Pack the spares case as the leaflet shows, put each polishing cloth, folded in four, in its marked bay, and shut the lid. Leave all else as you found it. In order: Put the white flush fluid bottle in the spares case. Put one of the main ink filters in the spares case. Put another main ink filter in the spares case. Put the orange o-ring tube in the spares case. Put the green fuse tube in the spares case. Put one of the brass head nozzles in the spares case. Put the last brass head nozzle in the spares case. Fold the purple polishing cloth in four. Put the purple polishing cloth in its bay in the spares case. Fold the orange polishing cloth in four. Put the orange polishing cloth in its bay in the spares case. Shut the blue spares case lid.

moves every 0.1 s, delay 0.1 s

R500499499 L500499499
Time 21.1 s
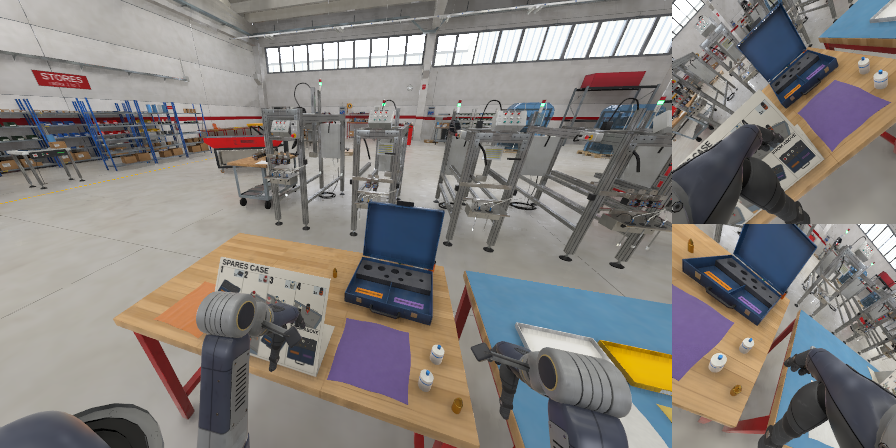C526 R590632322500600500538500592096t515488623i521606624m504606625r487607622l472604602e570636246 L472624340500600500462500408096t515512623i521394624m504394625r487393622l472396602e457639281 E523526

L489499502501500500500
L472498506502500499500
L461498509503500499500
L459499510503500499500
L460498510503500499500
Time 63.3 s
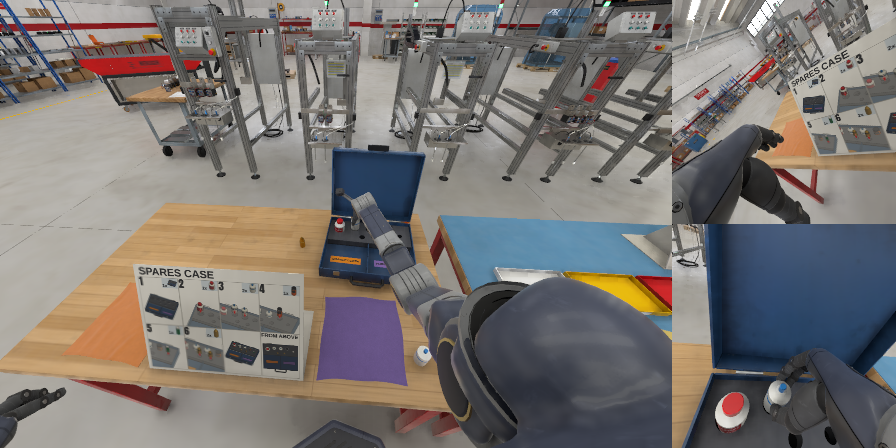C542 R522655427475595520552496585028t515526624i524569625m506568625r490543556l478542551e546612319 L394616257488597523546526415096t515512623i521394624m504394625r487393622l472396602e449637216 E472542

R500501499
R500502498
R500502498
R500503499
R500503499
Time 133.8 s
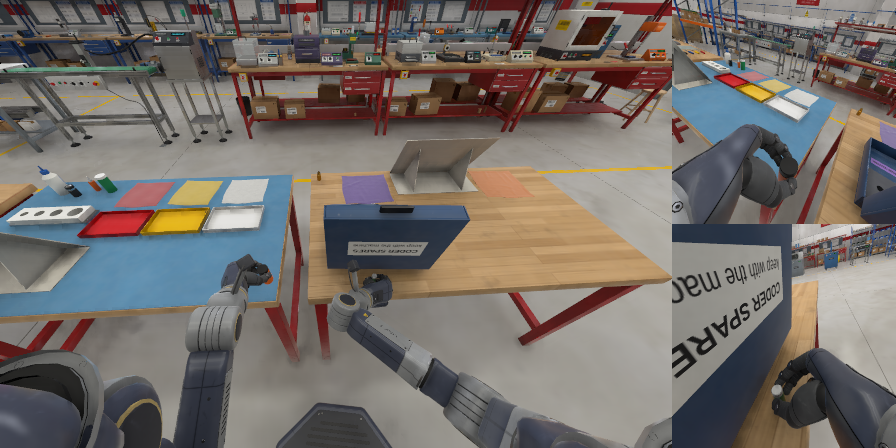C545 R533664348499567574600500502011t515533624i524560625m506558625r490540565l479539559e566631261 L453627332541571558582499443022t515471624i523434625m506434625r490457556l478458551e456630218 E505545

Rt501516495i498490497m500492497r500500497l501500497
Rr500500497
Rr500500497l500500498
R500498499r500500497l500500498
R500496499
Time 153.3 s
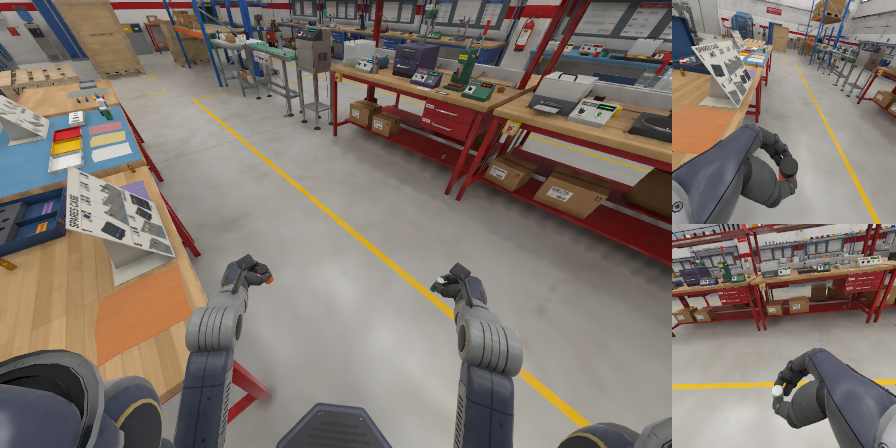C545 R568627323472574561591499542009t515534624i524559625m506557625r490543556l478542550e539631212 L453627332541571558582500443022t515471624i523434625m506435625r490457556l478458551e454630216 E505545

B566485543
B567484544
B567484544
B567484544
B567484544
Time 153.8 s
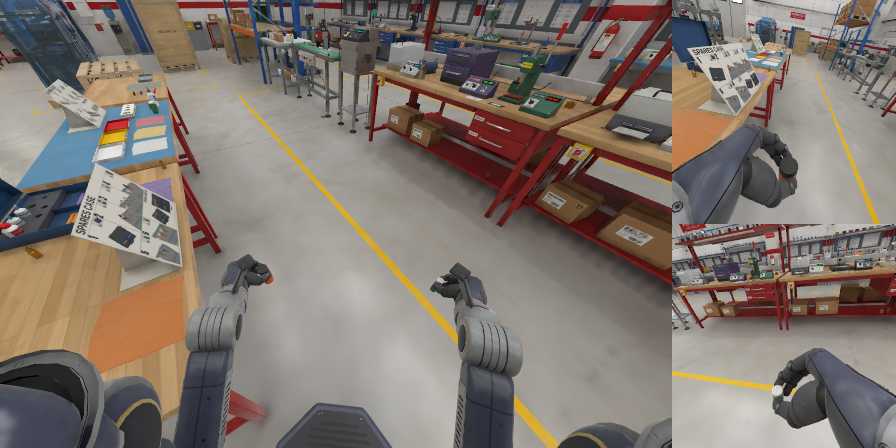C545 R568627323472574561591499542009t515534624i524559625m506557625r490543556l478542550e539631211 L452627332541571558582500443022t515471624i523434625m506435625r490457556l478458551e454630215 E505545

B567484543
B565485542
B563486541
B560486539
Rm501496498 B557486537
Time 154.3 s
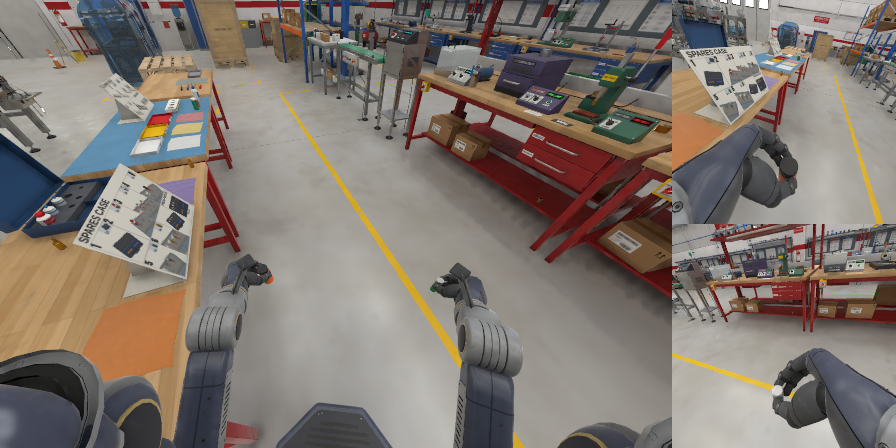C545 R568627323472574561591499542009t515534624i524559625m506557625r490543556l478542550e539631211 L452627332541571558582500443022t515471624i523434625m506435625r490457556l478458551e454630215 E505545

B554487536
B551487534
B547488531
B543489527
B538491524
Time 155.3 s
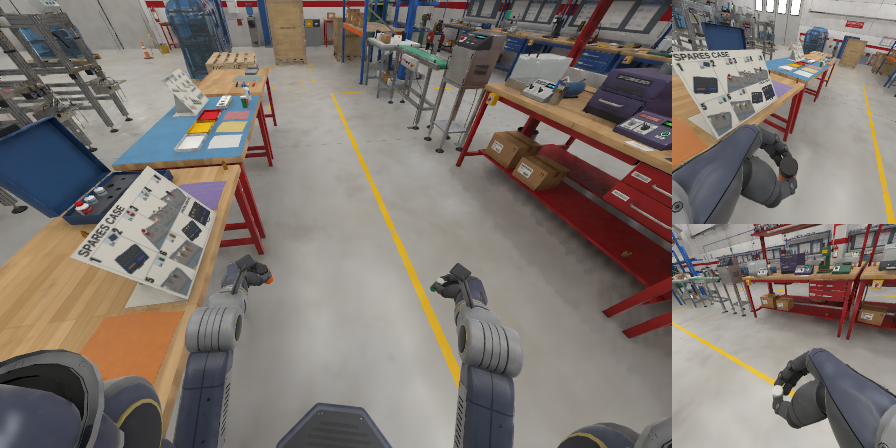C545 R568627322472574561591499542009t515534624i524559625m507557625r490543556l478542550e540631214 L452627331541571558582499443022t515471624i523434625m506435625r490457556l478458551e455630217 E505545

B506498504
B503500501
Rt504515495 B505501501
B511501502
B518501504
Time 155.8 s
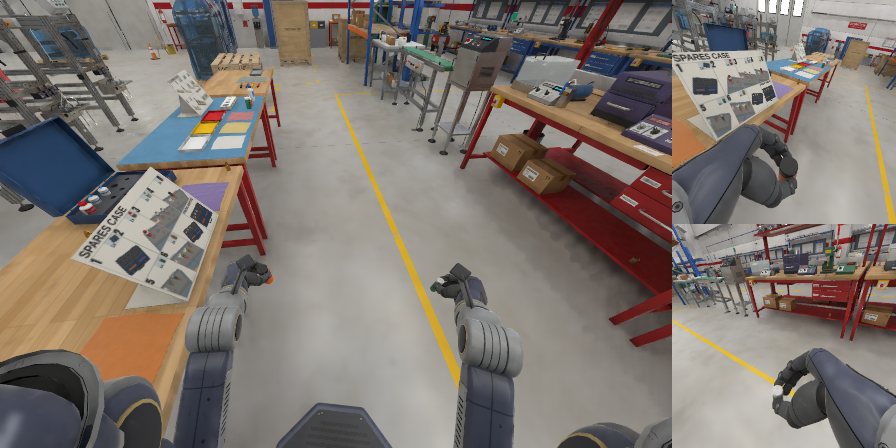C545 R568626323472574561591499542010t515534624i524559625m507557625r490543556l478542550e540631216 L453627332541571558582500443022t515471624i523434625m506435625r490457556l478458551e456630219 E505545

B524502505
B530503506
B535504507
B540504508
B545504509
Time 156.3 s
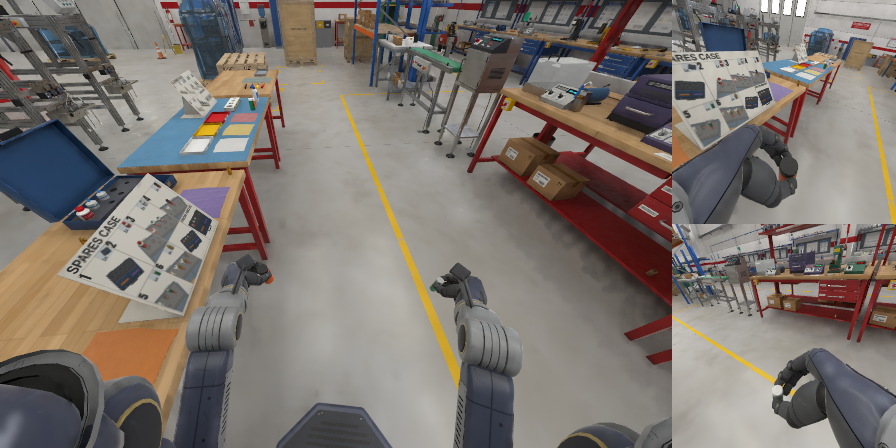C545 R568627323472574561591499542010t515534624i524559625m507557625r490543556l478542550e540631214 L453627332541571558582500443022t515471624i523434625m506435625r490457556l478458551e455630217 E505545

B550505510
B554506511
B557506512
B560506512
B562506512
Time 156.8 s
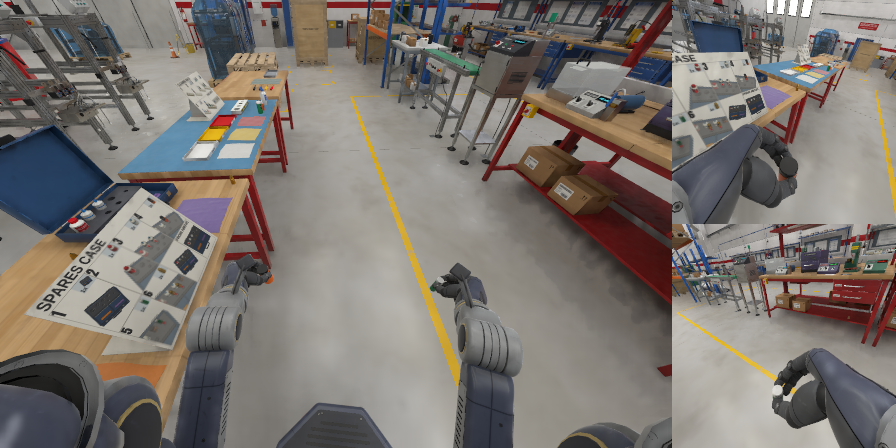C545 R568627323472574561591499542010t515534624i524559625m507557625r490543556l478542550e540631212 L453627332541571558582500443022t515471624i523434625m506435625r490457556l478458551e455630215 E505545

B564507513
B565507514
B566507513
B566507513
B565507513
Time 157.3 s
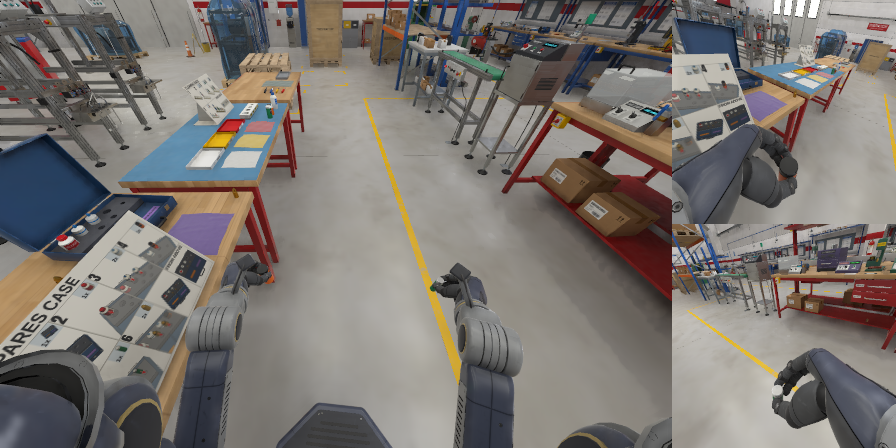C545 R568627323472574561591499542010t515534624i524559625m507557625r490543556l478542550e540631212 L453627332541571558582500443022t515471624i523434625m506435625r490457556l478458551e455630215 E505545

B563506513
B562506513
B560506512
B557506511
B553506511
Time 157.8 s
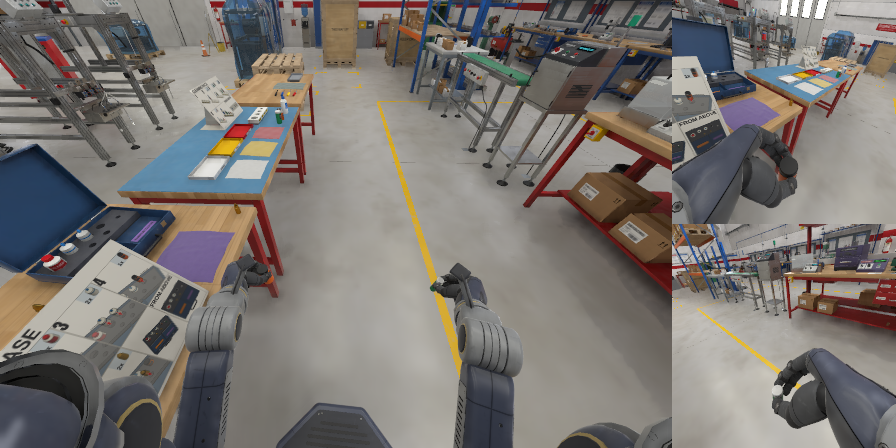C545 R568627323472574561591499542010t515534624i524559625m507557625r490543556l478542550e540631212 L453627332541571558582499443022t515471624i523434625m506435625r490457556l478458551e455630215 E505545

B549505510
B545504509
B540504508
B535504507
B529503506
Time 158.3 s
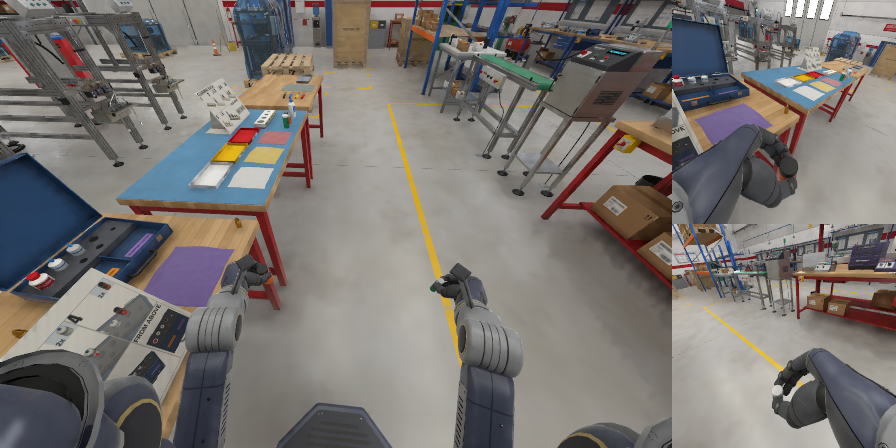C545 R568627322472574561591499542010t515534624i524559625m507557625r490543556l478542550e540631213 L452627331541571558582499443022t515471624i523434625m506435625r490457556l478458551e455630215 E505545

B523502505
B517502504
B512501502
hold
B505501502
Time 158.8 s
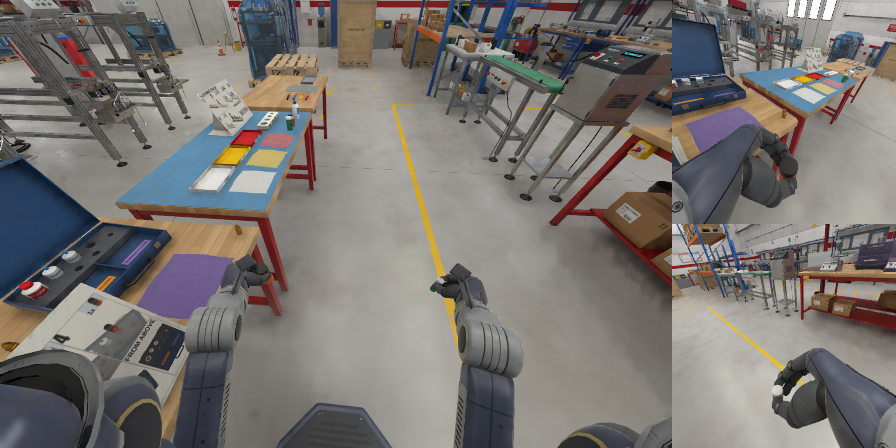C545 R568627322472574561591499542010t515534624i524559625m507557625r490543556l478542550e540631214 L453627331541571558582499443022t515471624i523434625m506435625r490457556l478458551e456630217 E505545

B512503506
B523505510
B533508514
B541510518
B548512522
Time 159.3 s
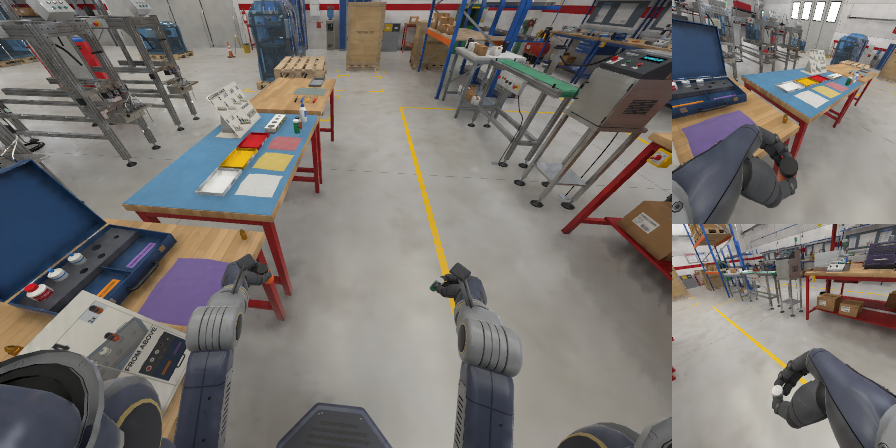C545 R568627324472574561591499542010t515534624i524559625m507557625r490543556l478542550e540631214 L452627332540571558582500443022t515471624i523434625m506435625r490457556l478458551e455631218 E505545

B554514524
B558515526
B559515527
B559515527
B558514526
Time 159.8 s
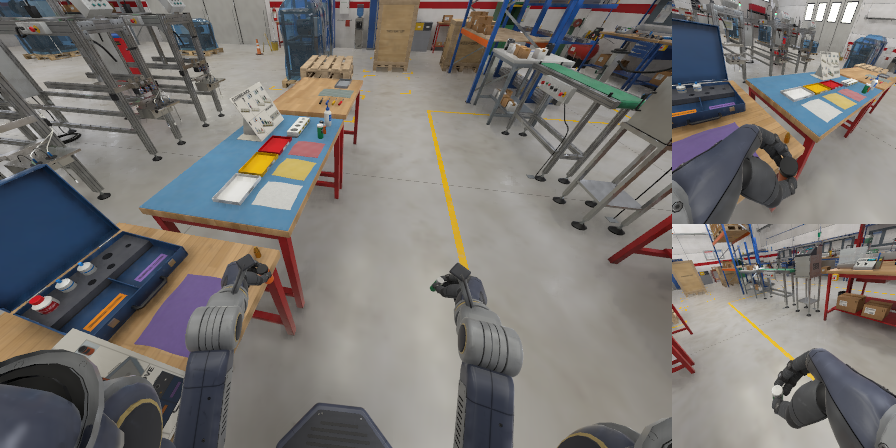C545 R568627323472574561591499542010t515534624i524559625m507557625r490543556l478542550e541631212 L453627332541571558582500443022t515471624i523434625m506435625r490457556l478458551e456630215 E505545

B555513524
B550512522
B543511519
B534509516
B525506512
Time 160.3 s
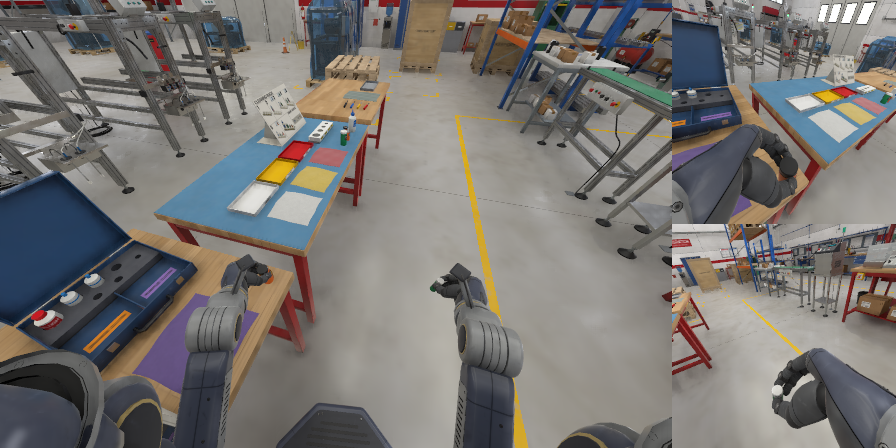C546 R568627322472574561591499542010t515534624i524559625m507557625r490543556l478542550e540631212 L453628331541571558582499443022t515471624i523434625m506435625r490457556l478458551e456630215 E505545

B516504507
hold
hold
hold
hold
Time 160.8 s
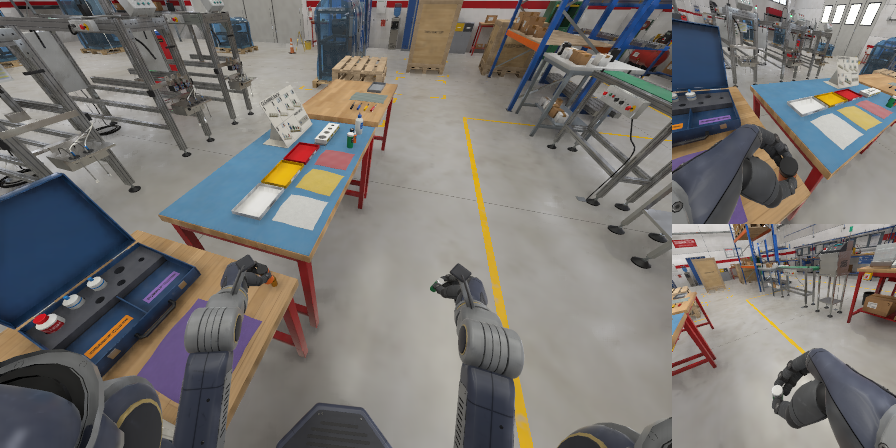C545 R568627322472574561591499542010t515534624i524559625m507557625r490543556l478542550e540631215 L453627331541571558582500443022t515471624i523434625m506435625r490457556l478458551e456630218 E505545

hold
hold
hold
hold
hold
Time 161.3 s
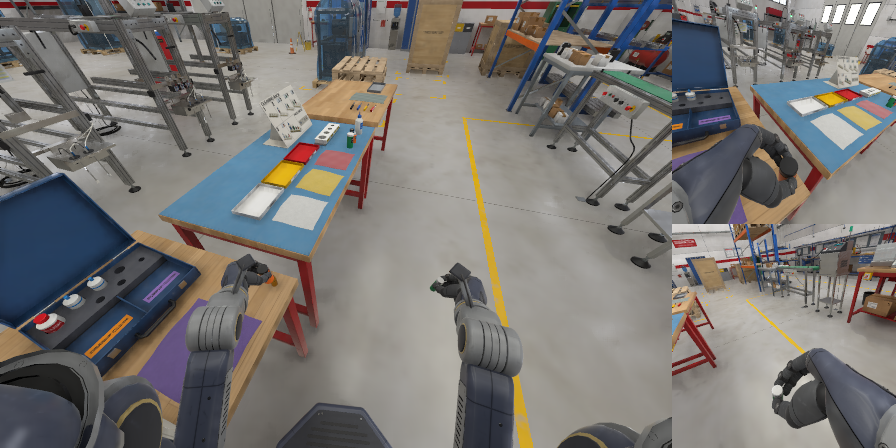C545 R568627323472574561591499542010t515534624i524559625m507557625r490543556l478542550e540631215 L453627332541571558582499443022t515471624i523434625m506435625r490457556l478458551e455630218 E505545

B504502502
B514506508
B528511515
B540516520
B548521524
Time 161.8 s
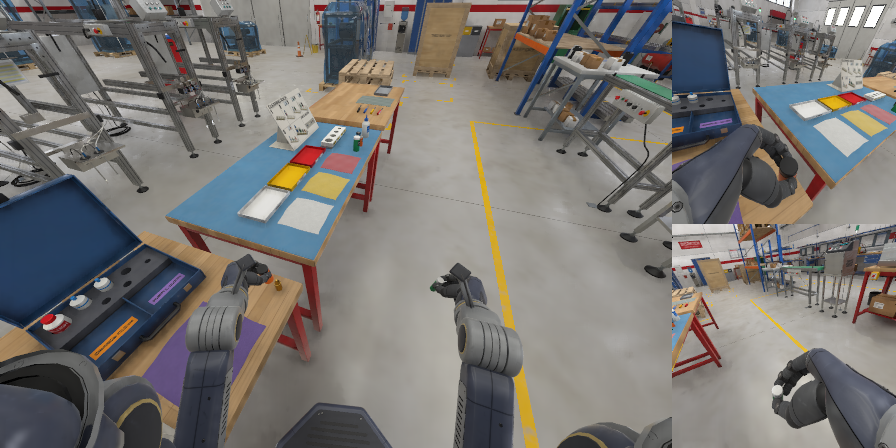C545 R568626324472574562591499542010t515534624i524559625m507557625r490543556l478542550e540631215 L452627333540570558582500443022t515471624i523434625m506435625r490457556l478458551e455631219 E505545

B552523527
B551522527
B546520525
B538516521
B527511514
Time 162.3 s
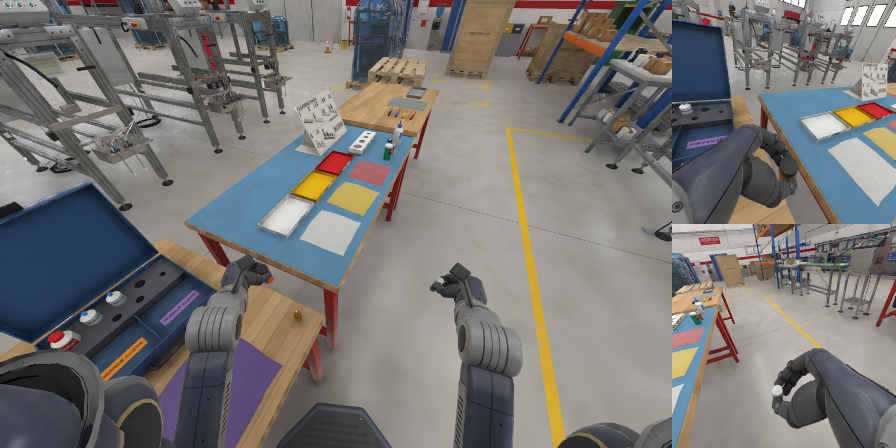C546 R568627322472574561591499542010t515534624i524559625m507557625r490543556l478542550e541631212 L453628331541571558582499443022t515471624i523434625m506435625r490457556l478458551e456630215 E505545

B513505507
hold
hold
hold
hold
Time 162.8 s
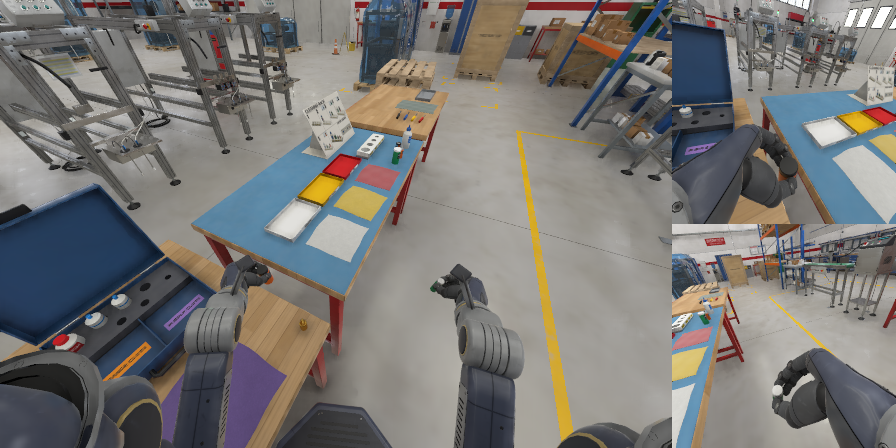C545 R568626323472574561591499542010t515534624i524559625m507557625r490543556l478542550e540631216 L452627332541571558582500443022t515471624i523434625m506435625r490457556l478458551e455630218 E505545

hold
hold
hold
hold
E503500
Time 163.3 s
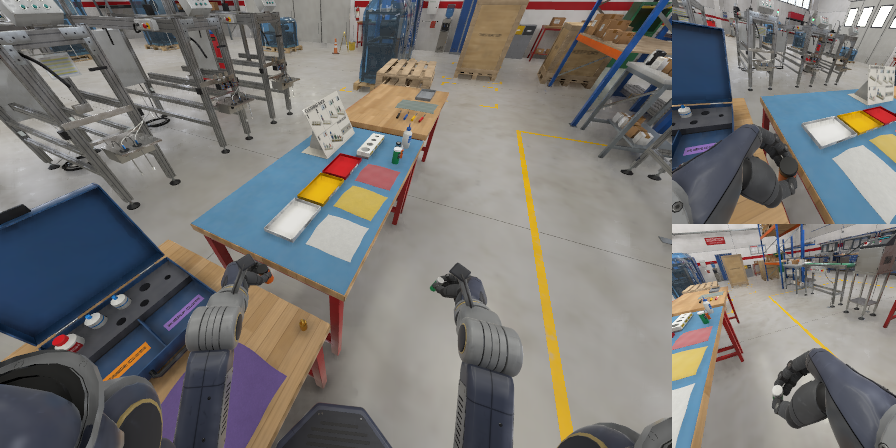C545 R568627323472574561591499542010t515534624i524559625m507557625r490543556l478542550e540631216 L453627332541571558582499443022t515471624i523434625m506435625r490457556l478458551e455630218 E505545

E522499
E553497
E587494
E612493
E624492
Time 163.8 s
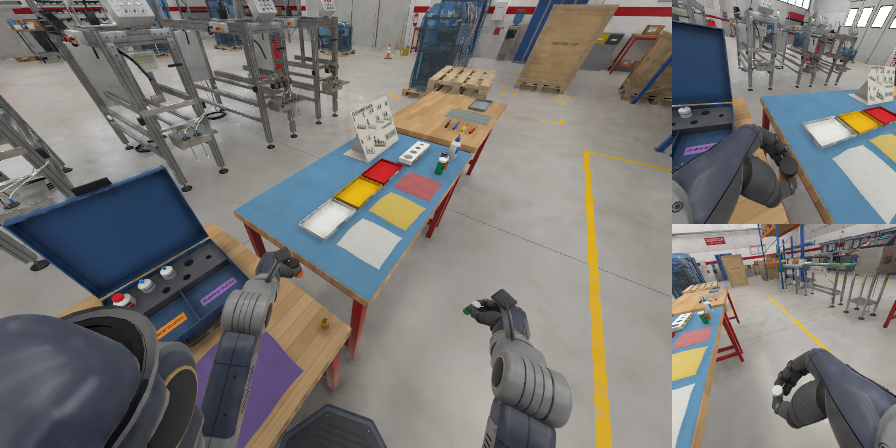C544 R589627304488574566598499518010t515534624i524559625m507557625r490543556l478542550e536632206 L479628341554571546566499425022t515471624i523434625m506435625r490457556l478458551e454631230 E519544

E619492
E599493
E566496
hold
hold
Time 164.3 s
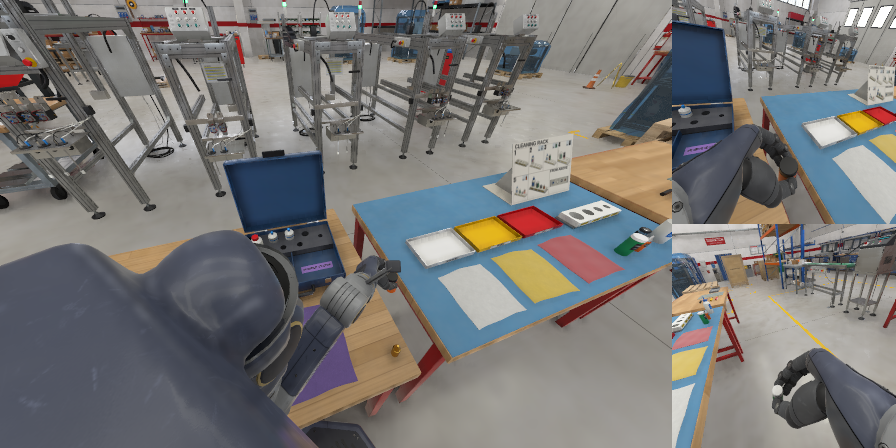C542 R615628247524574563594499465010t515534624i524559625m507557625r490543556l478542550e519632192 L540628336570571512517499401022t515471624i523434625m506435625r490457556l478458551e461631254 E550542

hold
hold
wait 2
L492501507500493500500
Rt504515495i498490496m499497499 L485502516501487501500t503483495i499509498m500506498
Rt504514496 L483503519501485502500t502484495
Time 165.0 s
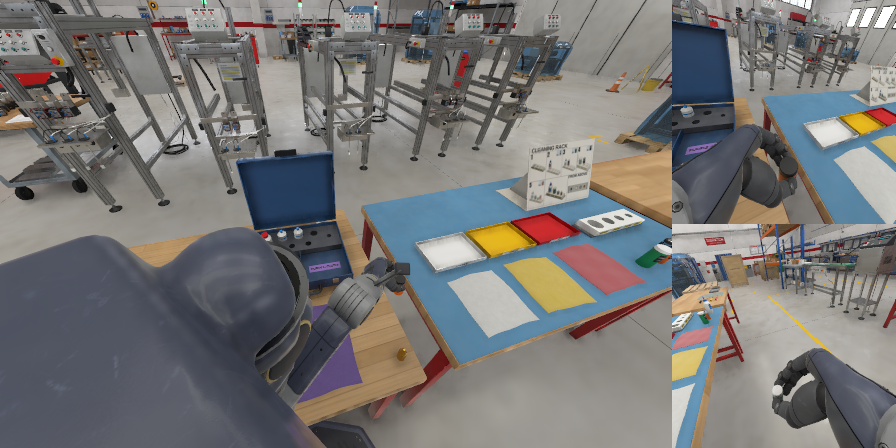C542 R616628244526574562593499462010t515534624i524559625m507557625r490543556l478542550e518632191 L542629336569571513519500402022t515471624i523434625m506435625r490457556l478458551e462632255 E552542

Rt504513496 L484503519500484502500t502485496i499508498m500505499
Rm500498499 L483503519500484501500t501486496
L483502519501485501500t501487496
Rt503512496i498491496 L483503519501485502500i499508498m500505498
Ri498491497 L484503519501484502500
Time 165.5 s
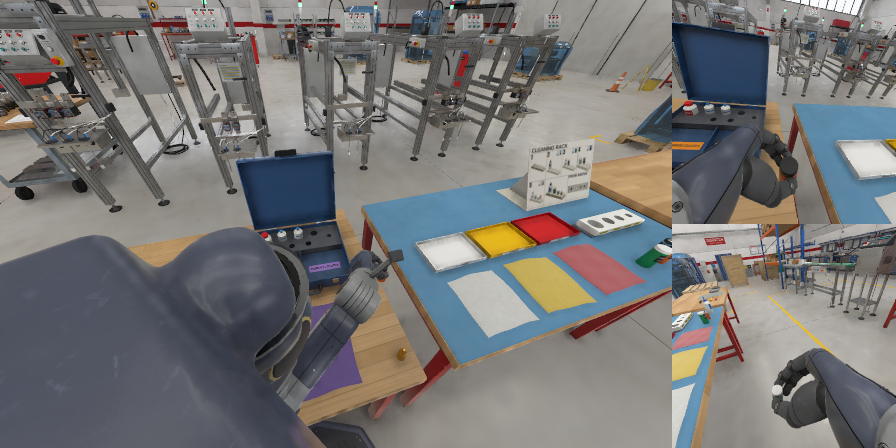C542 R616628244526574562593499462010t516533624i524559625m506557625r490543556l478542550e518632191 L532631348561572533546501411022t516471624i524434625m506434625r490457556l478458551e466633258 E552542

Rm500498500 L484502519501484501500
L484502519501485501500t501488497
L483502519500485502500m500504499
L483502519500484502500
L484502519501484501500
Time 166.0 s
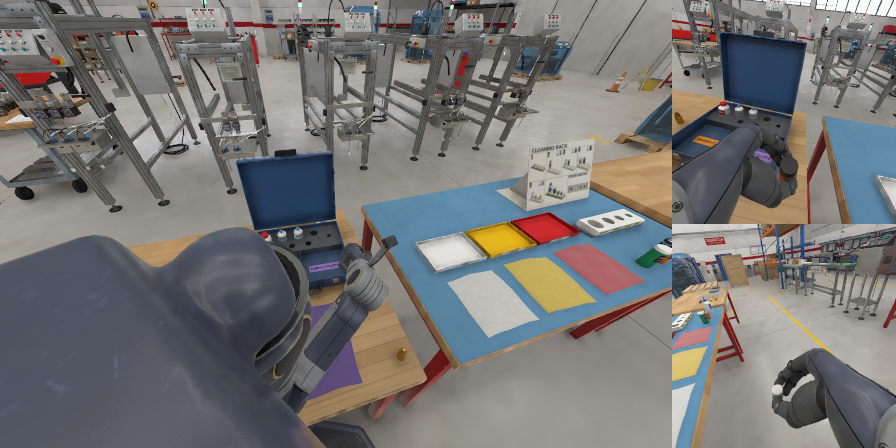C542 R616628244526574562593499462010t516534624i524560625m507557626r490543556l478542550e518632191 L523632359546574549570504429022t516471624i524434625m506434625r490457556l478458551e471636266 E552542

Rt502511497 L485503518501485501500
L485503518501485502500
L484502519500484502500
L484502519500484501500
L484503519501485501500
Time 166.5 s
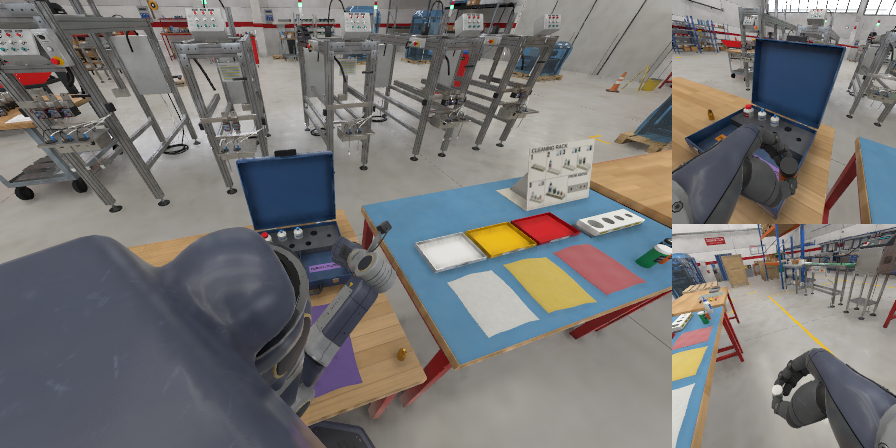C542 R616628244526574562593499462010t516533624i524559625m507557626r490543556l478542550e518632191 L514634371527574561588507453022t515471624i524434625m506434625r490457556l478458551e477637277 E552542

L484504519501485502500
L485503520500485502500
L485502519500485501500
L484502519501484501500
L483503518501484501500
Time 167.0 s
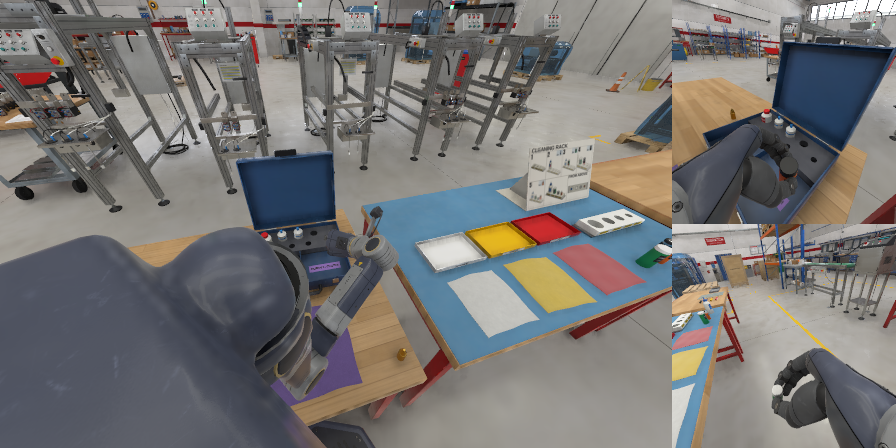C542 R615628244526574562593499462010t516533624i524559625m507557626r490543556l478542550e518632191 L504636382507574567598509480022t515471624i524434625m506434625r490457556l478458551e483636289 E552542

L484503519501485501500
L484503520500485502500
L485502520500485502500
L485501520501485501500
L485501520501485501500
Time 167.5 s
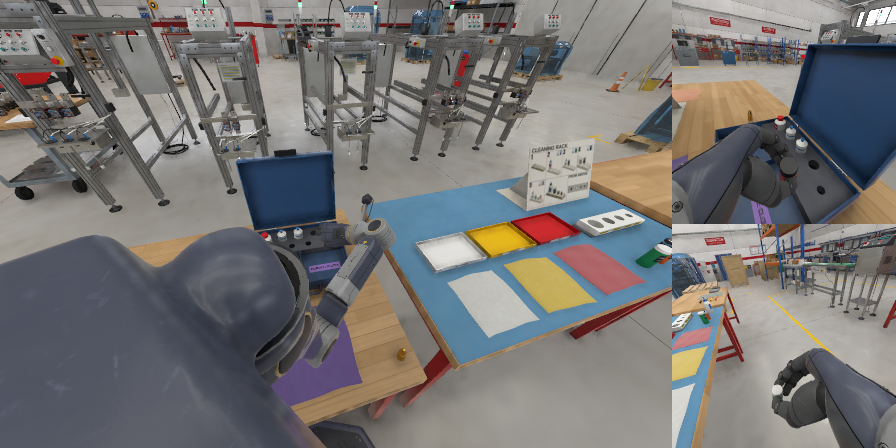C542 R615628244526574562593499462010t516533624i524559625m507557626r490543556l478542550e518632191 L495638393484573567599513510022t515471624i524434625m506434625r490457556l478458551e489632302 E552542

Rt501511497m500498499 L485501520500485501500
L486503519500486501500
L487504518501491501500
L488505517
L488506517
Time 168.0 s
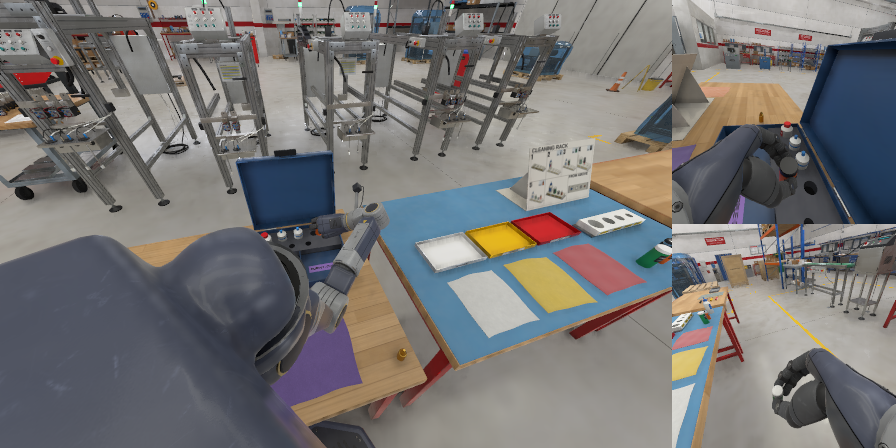C542 R615628244526574562593499462010t515533624i524559625m507557626r490543556l478542550e518632191 L486640404466572561593514535022t515471624i524434625m506434625r490457556l478458551e495624315 E552542

L488506516
L489505516
L490505517
L492506516
L494507513
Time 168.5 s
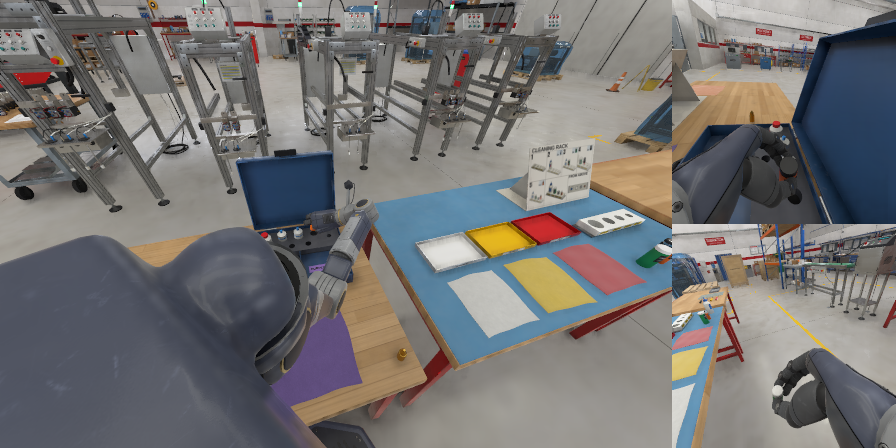C542 R615628244526574562593499462010t515533624i524559625m507557626r490543556l478542550e518632191 L480644414466572561593515535022t515471624i524434625m506434625r490457556l478458551e494621321 E552542

L496508508
L497508504
L499509501
L500508499
L500507499
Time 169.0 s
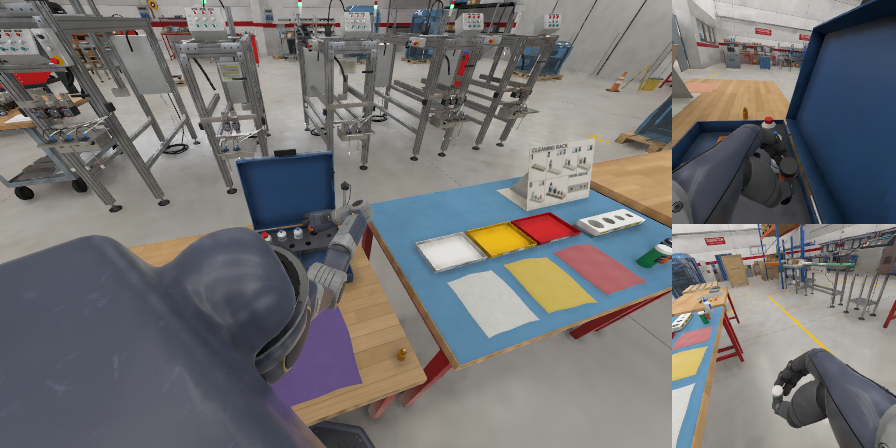C542 R615628244526574562593499462010t515533624i524559625m507557626r490543556l478542550e518632191 L478649419466572561593514535022t515471624i524434625m506434625r490457556l478458551e494618325 E552542

L500507499
hold
L500500499
hold
hold
hold
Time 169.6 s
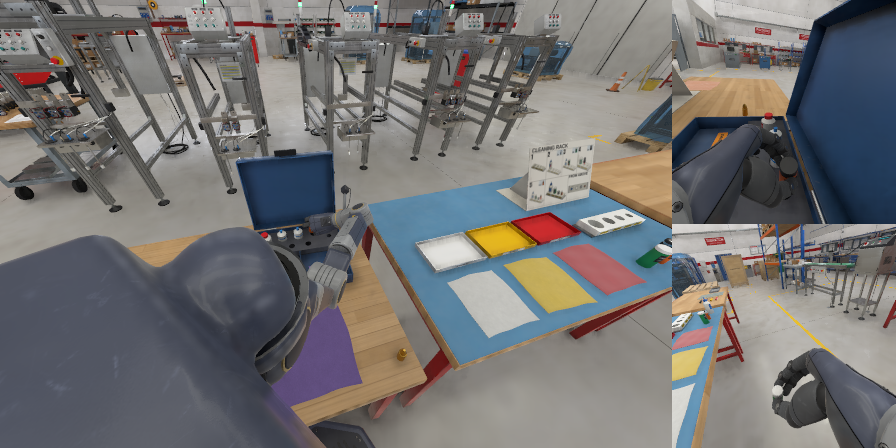C542 R615628244526574562593499462010t515533624i524559625m507557626r490543556l478542550e518632191 L478652419466572561593514535022t515471624i524434625m506434625r490457556l478458551e495618325 E552542

hold
L500498498
R501500498
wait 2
L500499498
hold
L500499499499500498500
L499499499498500496500
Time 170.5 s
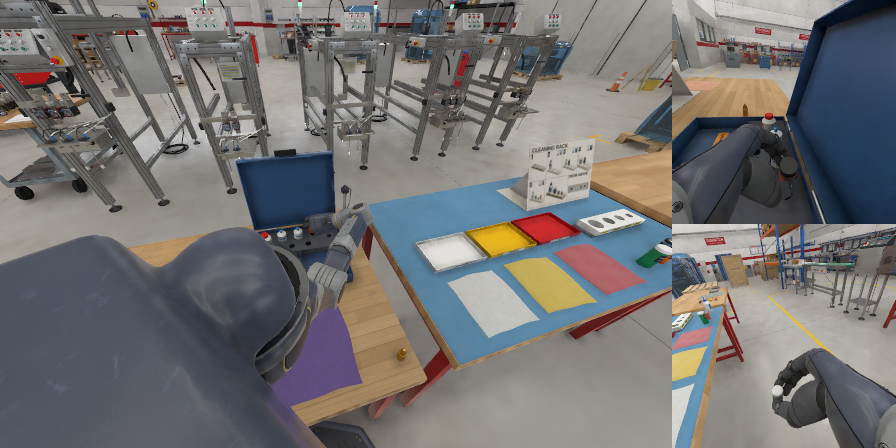C542 R616628243526574562593499462010t515533624i524559625m507557626r490543556l478542550e518632191 L478652419466572561593514535022t515471624i524434625m506434625r490457556l478458551e494618324 E552542

L498499499498500495500
L498499498498500495500
L498499498498500494500
L497500498498500494500
L498500499499500496500
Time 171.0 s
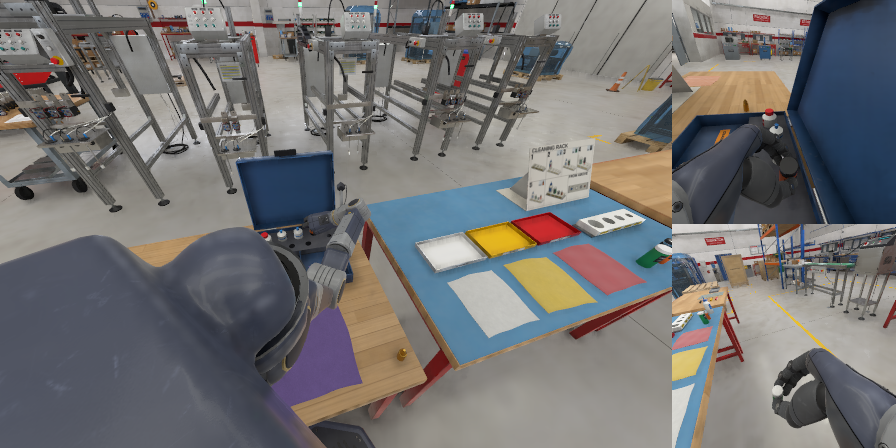C542 R616628243526574562593499462010t515533624i524559625m507557626r490543556l478542550e518632191 L478652419473577558594507534022t515471624i524434625m506434625r490457556l478458551e494618324 E552542

Rt503512496i498492497m499497498 L499501499499500498500
L500501499
L500502498t502489497m500505498
hold
L500500498
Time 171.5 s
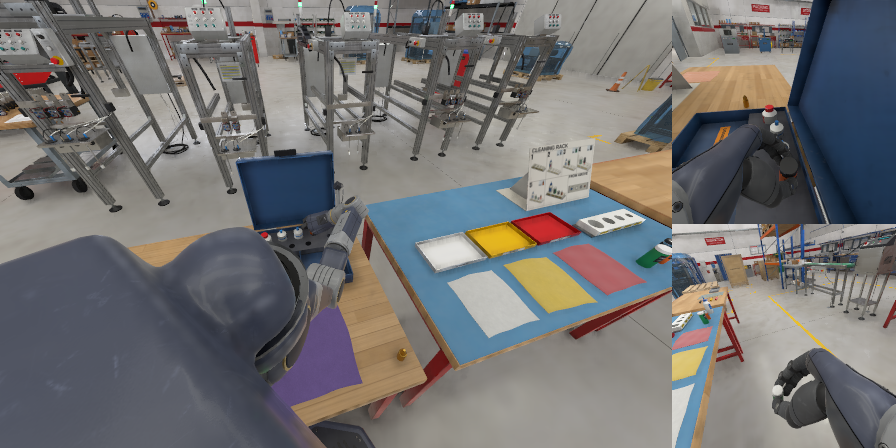C542 R616628244526574562593499462010t515534624i523559625m506557625r490543556l478542550e518632191 L478653419476579557594504534022t516471624i524434625m506434625r490457556l478458551e494618325 E552542

hold
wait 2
L500499499
L501500499
L501500499
L500500499
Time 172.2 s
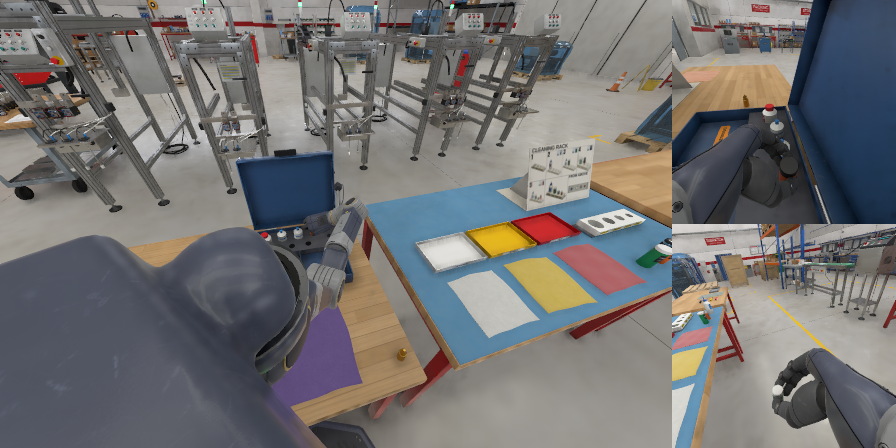C542 R616628244526574562593499462010t515534624i523559625m506557625r490543556l478542550e518632191 L478654419476579557594504534022t516472624i524434625m506435625r490457556l478458551e494618325 E552542

Rt502511497 L500500499
L499501499
hold
L499500498
L500501498
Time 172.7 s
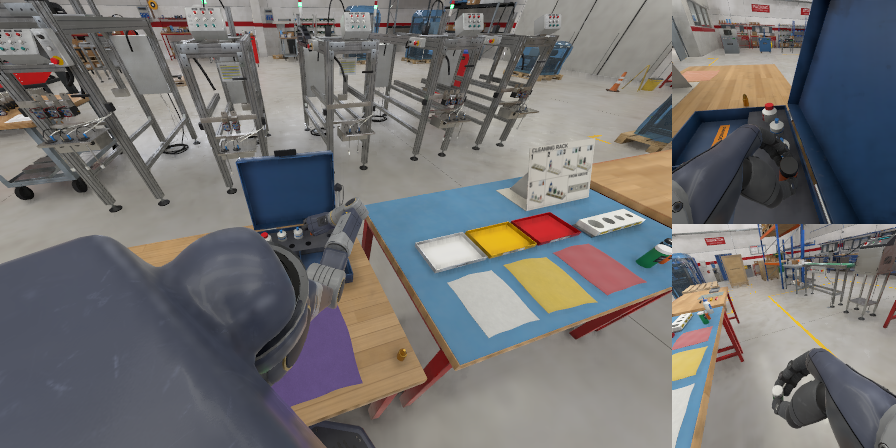C542 R616628243526574562593499462010t515533624i523559625m506557625r490543556l478542550e518632191 L478655419476579557594504534022t516472624i524434625m506435625r490457556l478458551e494618325 E552542

L500502498
L500502498
L500502498
L500503499
L499503499t500488497
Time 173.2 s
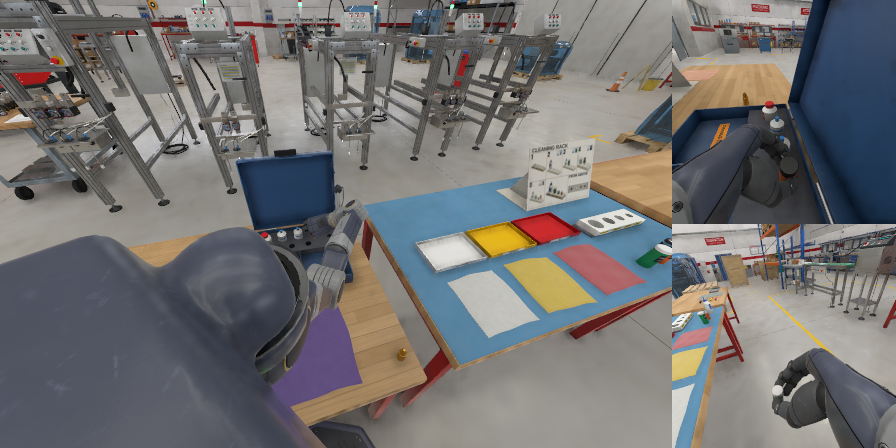C542 R616628244526574562593499462010t515533624i523559625m506557625r490543556l478542550e518632191 L478657419476579557594504534022t516472624i524434625m506435625r490457556l478458551e494618324 E552542

L499502499
Rt501512496i499492497m500498499 L500503499
L501503499
L500503499
L500502499
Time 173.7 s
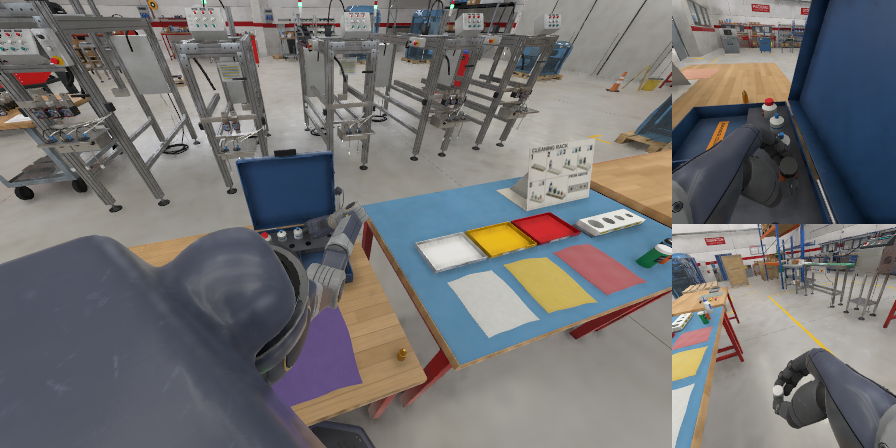C542 R616628244526574562593499462010t514534624i523559625m506557625r490543556l478542550e518632191 L478659419476579557594504534022t515472624i524434625m506435625r490457556l478458551e494618325 E552542

L500501499
L500500499
hold
L500500498
L500501498
L500501498
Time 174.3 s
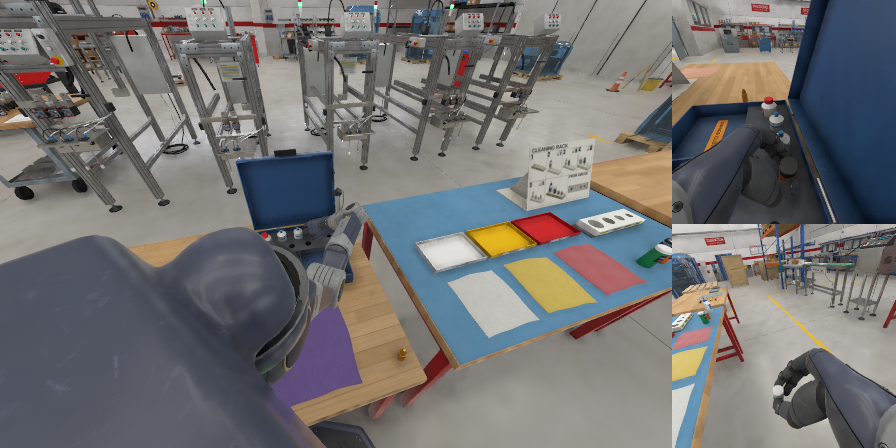C542 R616628244526574562593499462010t514534624i523559625m506558625r490543556l478542550e518632191 L478660419476579557594504534022t515472624i524434625m506435625r490457556l478458551e494618325 E552542

L499501498
hold
L500501499
L500502499
L500502499
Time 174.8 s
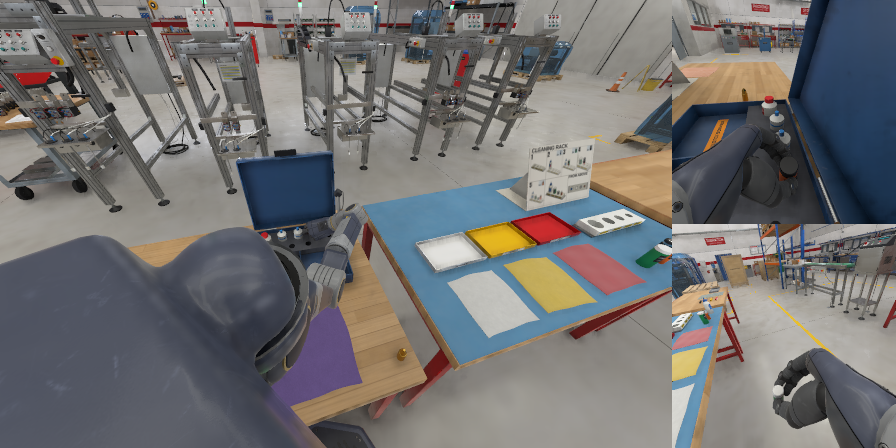C542 R616628244526574562593499462010t514534624i523559625m506558625r490543556l478542550e518632191 L478661419476579557594504534022t516471624i524434625m506435625r490457556l478458551e494618325 E552542

L500499499
Rt503511497m500497499
hold
hold
hold
